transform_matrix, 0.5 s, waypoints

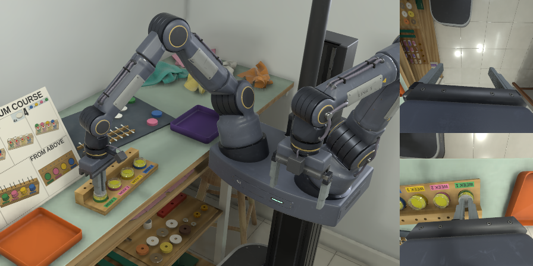R 505 -345 58, 0 0 -100, 99 16 0, 8. L 396 204 264, 0 0 -100, 0 100 0, 110. Base. Camera 1292 570 977, -69 -50 -52, -61 79 5
right matrix: -0.156 0.988 -0.001 0.505 0.988 0.156 0.000 -0.345 0.000 -0.001 -1.000 0.058; gripper: 0.008
left matrix: -1.000 0.000 -0.002 0.396 0.000 1.000 0.000 0.204 0.002 0.000 -1.000 0.264; gripper: 0.110
base: 0.000 0.000 0.000

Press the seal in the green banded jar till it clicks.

right matrix: -0.156 0.988 0.000 0.504 0.988 0.156 0.001 -0.344 0.001 0.000 -1.000 0.043; gripper: 0.009
left matrix: -1.000 0.000 -0.001 0.396 0.000 1.000 0.000 0.205 0.001 0.000 -1.000 0.264
